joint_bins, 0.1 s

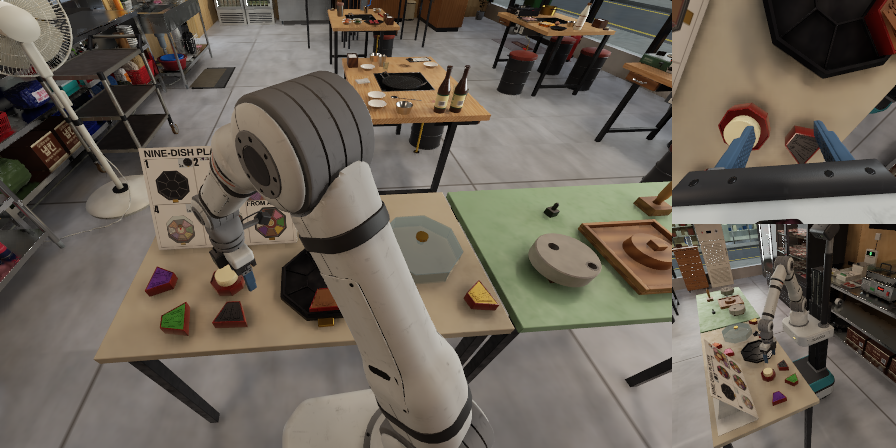R joints -38 27 109 0 44 94, 450 308 893, -1 0 -100, -82 -57 1, 74. Torso joints 452. Base. Camera 4 139 1486, 70 -10 -70, -14 -99 0

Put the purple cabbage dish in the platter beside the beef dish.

125 132 120 129 131 118 172 128 128 128 128
